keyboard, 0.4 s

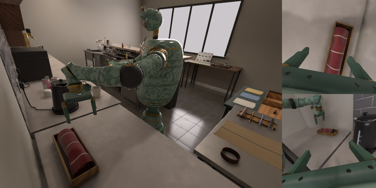R -285 334 1081, -10 21 -97, -100 -1 10, 110. L -253 366 516, 21 94 -28, -73 -4 -68, 110. Base. Camera 557, 2 41 91, 100 -6 0

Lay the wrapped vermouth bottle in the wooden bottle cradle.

esc
